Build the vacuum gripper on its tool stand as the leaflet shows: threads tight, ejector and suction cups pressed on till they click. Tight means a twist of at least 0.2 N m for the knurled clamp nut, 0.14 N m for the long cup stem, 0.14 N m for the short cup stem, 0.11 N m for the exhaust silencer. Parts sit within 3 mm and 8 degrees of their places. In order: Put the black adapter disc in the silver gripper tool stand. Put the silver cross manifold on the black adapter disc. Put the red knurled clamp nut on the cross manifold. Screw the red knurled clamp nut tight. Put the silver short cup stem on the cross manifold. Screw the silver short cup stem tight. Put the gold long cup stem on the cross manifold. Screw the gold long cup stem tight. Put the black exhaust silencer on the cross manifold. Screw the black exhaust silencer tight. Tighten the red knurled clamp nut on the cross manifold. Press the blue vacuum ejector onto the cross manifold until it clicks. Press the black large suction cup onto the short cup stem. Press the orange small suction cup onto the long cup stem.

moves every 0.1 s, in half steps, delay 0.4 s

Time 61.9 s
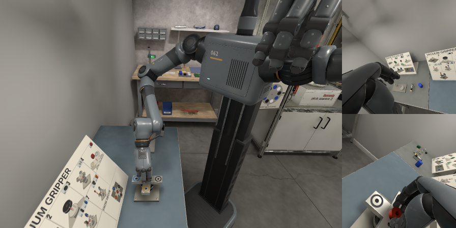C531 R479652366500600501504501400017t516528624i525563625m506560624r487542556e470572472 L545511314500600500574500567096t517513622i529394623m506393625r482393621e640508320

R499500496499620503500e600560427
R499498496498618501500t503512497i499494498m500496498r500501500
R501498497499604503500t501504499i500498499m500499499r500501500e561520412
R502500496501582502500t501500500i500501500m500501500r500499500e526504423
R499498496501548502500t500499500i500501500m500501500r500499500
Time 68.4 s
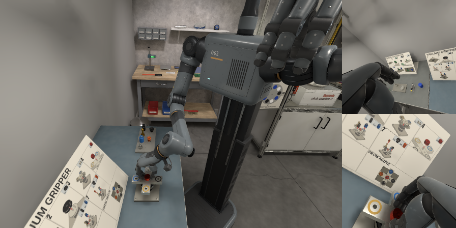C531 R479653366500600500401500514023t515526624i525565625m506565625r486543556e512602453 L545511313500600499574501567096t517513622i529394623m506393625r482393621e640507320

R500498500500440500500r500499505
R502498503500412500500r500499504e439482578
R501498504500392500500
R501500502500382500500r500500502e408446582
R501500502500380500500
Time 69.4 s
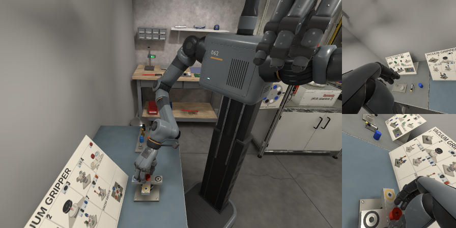C531 R480653366498600501449500414032t517522624i526571625m506571625r487541567e490592474 L545511314500600499574501567096t517513622i529394623m506393625r482393621e640507320

R497498502501430497500
R492498503500440500500e458418429
R496498501500444500500e482458447
R500498500502444499500
R503496498502430499500e515536468
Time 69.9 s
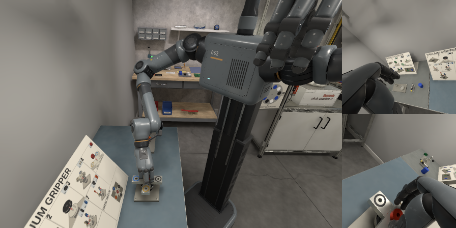C531 R480652366499600499531500405032t517522624i526571625m506571625r487541567e466566468 L545511314500600499574501567096t517513622i529394623m506393625r482393621e640507320

R502498499502410499500e525556455
R502500503502396499500t500506500i500495500m500495500
R502498499502386499500i499494500
R501498497502382499500t500506500m500494500
R501498497502380499500t500506500i499494500m500494500
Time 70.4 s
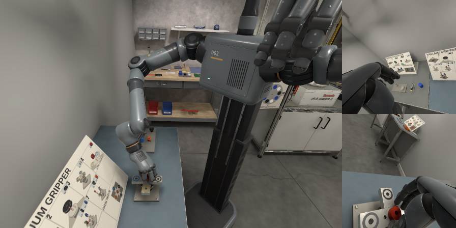C531 R479652366498600499579501438032t517522624i526571625m506571625r487541567e462558456 L545511314500600499574501567096t517513622i529394623m506393625r482393621e640507320

R502498499503386501500t500506500i499494500m500494500e541492399
R501498502504402502500t500503499i500498499m500499499
R500498500503440501500t500509497i500497498m500497498r500500498
R500500500503504501500t501515495i500495498m500495497r500500497
R503500501500560500500
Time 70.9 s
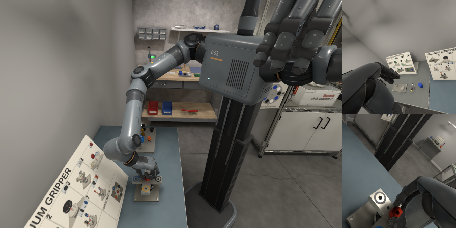C531 R480653366501600498593500538020t517528624i525565625m506564625r487541567e470564433 L545512313500600499574501567096t517513622i529394623m506393625r482393621e640508320

R503500501500594500500i500494499r500500497e465500571
R503500501500612500500r500500497
R503500501500618500500m500494498
R503498498497616499500t501514496i500494498r500500497e469496609
R503500498497610499500
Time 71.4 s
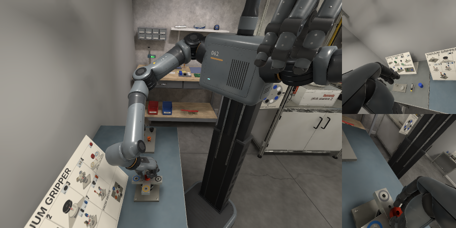C531 R480653366500600499591500542018t517530624i525564625m506564625r487541564e473563426 L545512313500600500574501567096t517513622i529394623m506393625r482393621e640508320

R501500497500602500500r500500497
R501500497500592500500
R501500497497580499500e506512563
R501498494497574499500r500501498
R503498493497576499500e545566564
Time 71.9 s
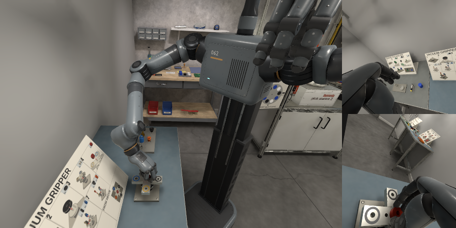C531 R480653366499600500582501443018t517530624i525563624m506564624r487541560e464563452 L545511314500600499574501567096t517513622i529394623m506393625r482393621e640507320

R503498493497578499500
R501498494498580501500i500496499r500501499
R499498496498592501500
R498498494498608501500
R497498495501618502500e624596478
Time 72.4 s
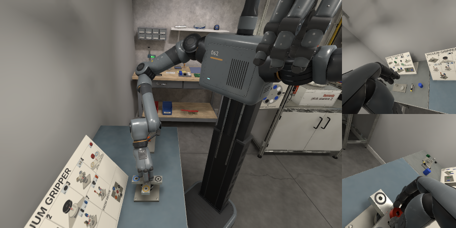C531 R480653366499600500521500402018t516529624i525563624m506563624r487542557e467569469 L545511314500600500574501567096t517513622i529394623m506393625r482393621e640508320

R497498495501620502500
R495500496501622502500t503516496e604560424
R495500496501620502500t502514496m500495498
R498500497503606501500t501506499i500499500m500498500e544516406
R499500498503588501500t500500499i500501500m500501500e502496420
